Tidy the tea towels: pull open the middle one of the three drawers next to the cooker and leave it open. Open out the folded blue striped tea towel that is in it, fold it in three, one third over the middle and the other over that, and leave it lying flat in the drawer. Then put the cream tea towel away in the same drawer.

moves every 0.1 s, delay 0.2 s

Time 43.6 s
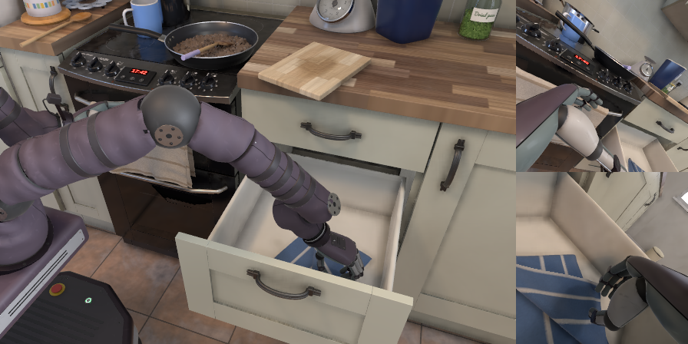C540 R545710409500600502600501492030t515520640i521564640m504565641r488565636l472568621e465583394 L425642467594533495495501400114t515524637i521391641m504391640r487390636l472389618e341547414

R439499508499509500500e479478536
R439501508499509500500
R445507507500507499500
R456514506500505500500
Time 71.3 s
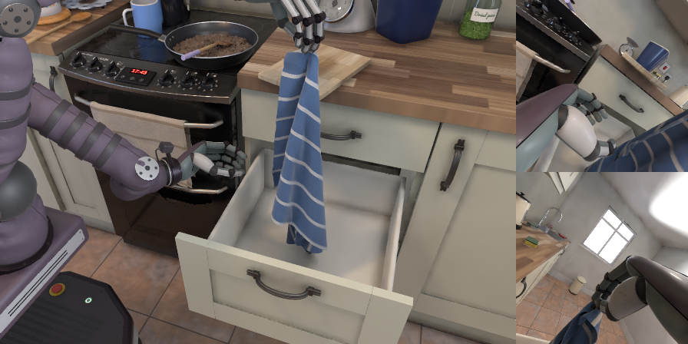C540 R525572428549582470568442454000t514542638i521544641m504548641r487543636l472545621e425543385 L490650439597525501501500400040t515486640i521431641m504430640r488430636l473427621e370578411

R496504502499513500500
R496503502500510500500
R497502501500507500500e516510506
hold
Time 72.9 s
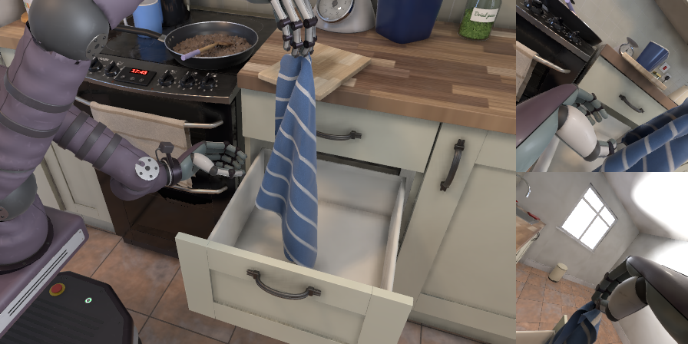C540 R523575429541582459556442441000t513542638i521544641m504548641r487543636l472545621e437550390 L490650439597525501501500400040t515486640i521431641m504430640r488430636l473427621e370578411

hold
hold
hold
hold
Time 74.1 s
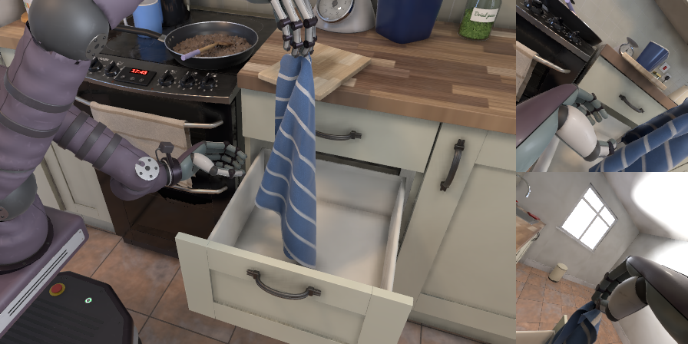C540 R523575429541582459556442441000t513542638i521544641m504548641r487543636l472545621e437550390 L490650439597525501501500400040t515486640i521431641m504430640r488430636l473427621e370578411

hold
hold
hold
hold
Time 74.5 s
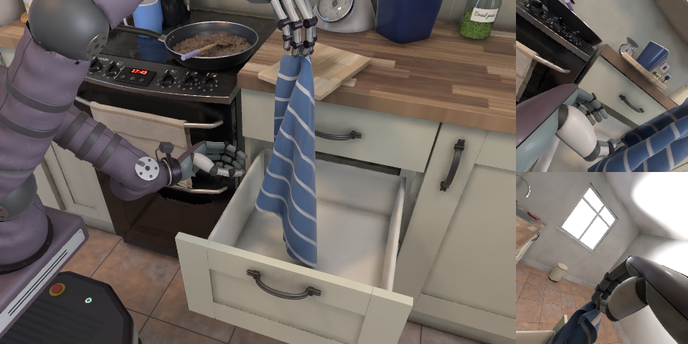C540 R523575429541582459556442441000t513542638i521544641m504548641r487543636l472545621e437550390 L490650439597525501501500400040t515486640i521431641m504430640r488430636l473427621e370578411

hold
hold
hold
hold
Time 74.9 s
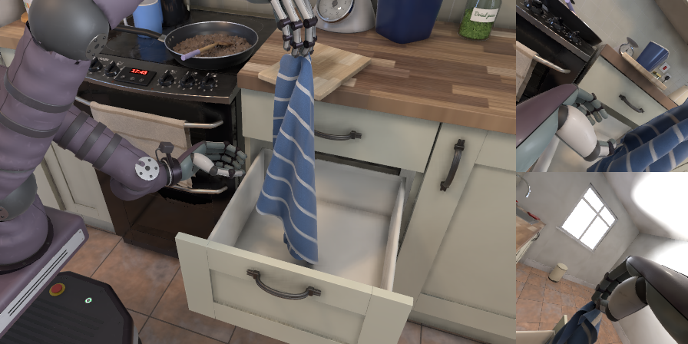C540 R523575429541582459556442441000t513542638i521544641m504548641r487543636l472545621e437550390 L490650439597525501501500400040t515486640i521431641m504430640r488430636l473427621e370578411

hold
hold
hold
hold
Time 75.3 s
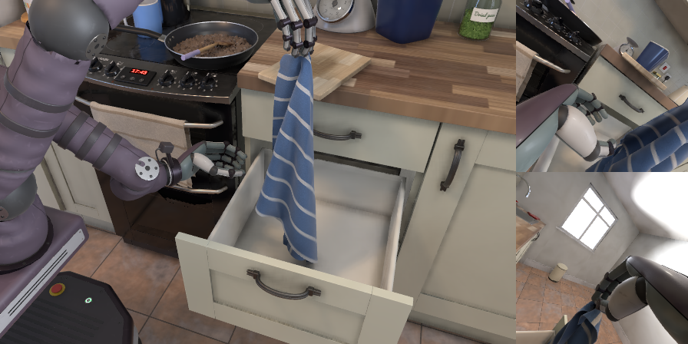C540 R523575429541582459556442441000t513542638i521544641m504548641r487543636l472545621e437550390 L490650439597525501501500400040t515486640i521431641m504430640r488430636l473427621e370578411

hold
hold
hold
hold
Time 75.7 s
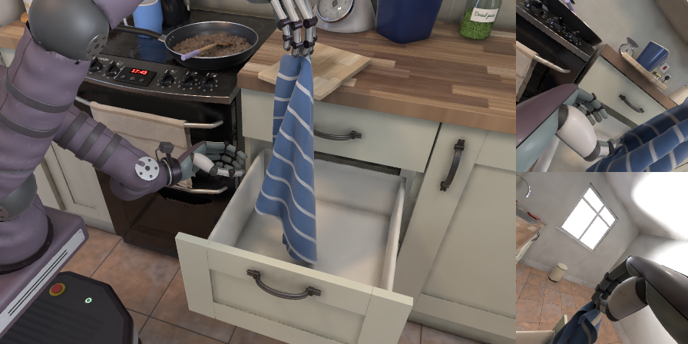C540 R523575429541582459556442441000t513542638i521544641m504548641r487543636l472545621e437550390 L490650439597525501501500400040t515486640i521431641m504430640r488430636l473427621e370578411

hold
hold
hold
hold
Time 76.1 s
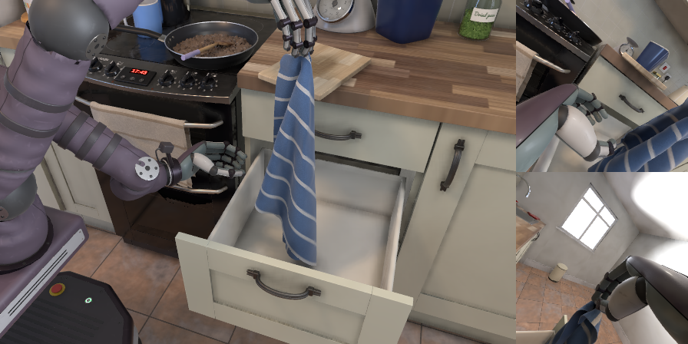C540 R523575429541582459556442441000t513542638i521544641m504548641r487543636l472545621e437550390 L490650439597525501501500400040t515486640i521431641m504430640r488430636l473427621e370578411

hold
hold
hold
hold
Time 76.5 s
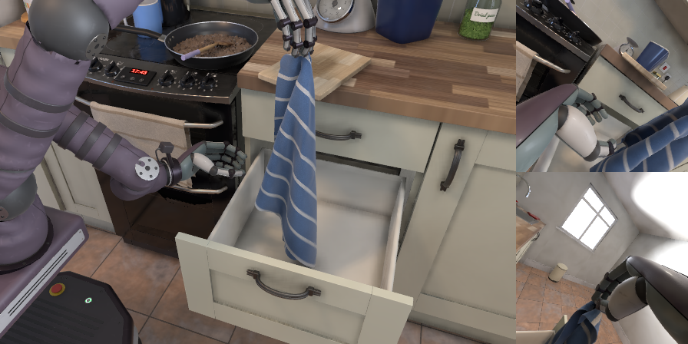C540 R523575429541582459556442441000t513542638i521544641m504548641r487543636l472545621e437550390 L490650439597525501501500400040t515486640i521431641m504430640r488430636l473427621e370578411

hold
hold
hold
hold
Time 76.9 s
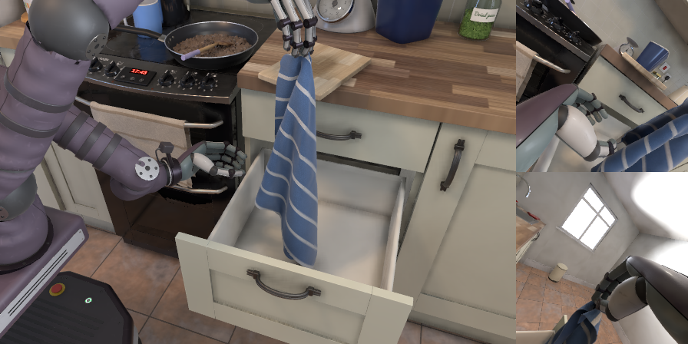C540 R523575429541582459556442441000t513542638i521544641m504548641r487543636l472545621e437550390 L490650439597525501501500400040t515486640i521431641m504430640r488430636l473427621e370578411

hold
hold
hold
hold
hold
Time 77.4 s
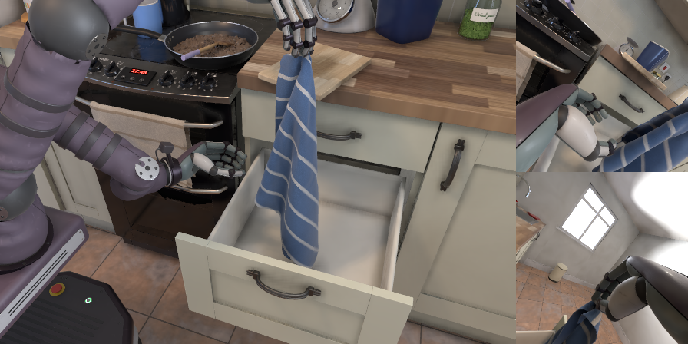C540 R523575429541582459556442441000t513542638i521544641m504548641r487543636l472545621e437550390 L490650439597525501501500400040t515486640i521431641m504430640r488430636l473427621e370578411

hold
hold
L510499501
L522500502
L534502503
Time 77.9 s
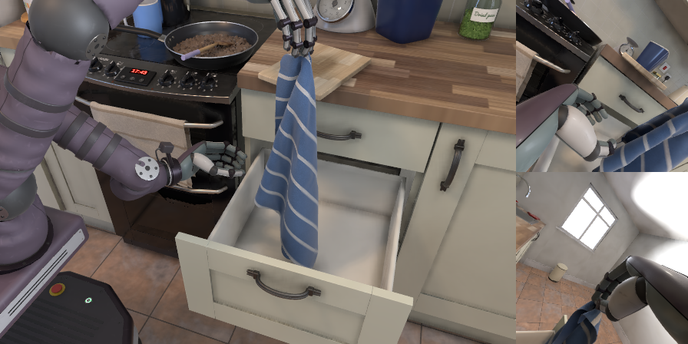C540 R523575429541582459556442441000t513542638i521544641m504548641r487543636l472545621e437550390 L491650439597525501501500400040t515486640i521431641m504430640r488430636l473427621e371578411

L538504503
L535503502
L530503502
L524504501
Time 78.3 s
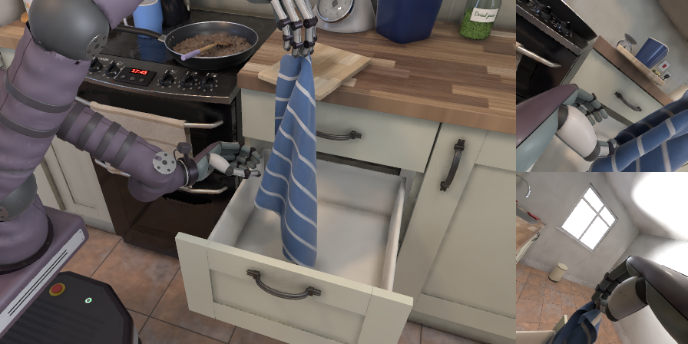C540 R523575429541582459556442441000t513542638i521544641m504548641r487543636l472545621e437550390 L500651440597525501501500400040t515486640i521431641m504430640r488430636l473427621e374585413

L520505500
L518505499
L517505499
L517504499
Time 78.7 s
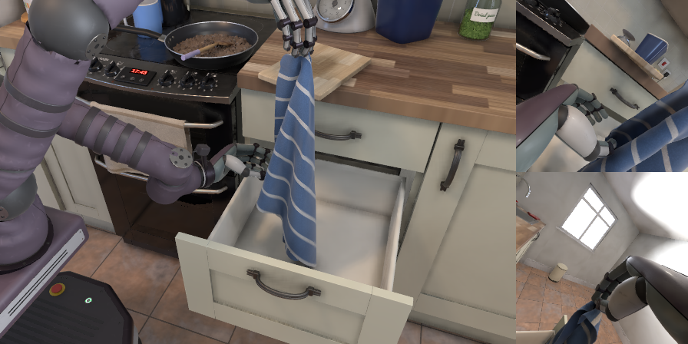C540 R523575429541582459556442441000t513542638i521544641m504548641r487543636l472545621e437550390 L508652440597525501501500400040t515486640i521431641m504430640r488430636l473427621e378594416

L516503500
hold
L505500500
hold
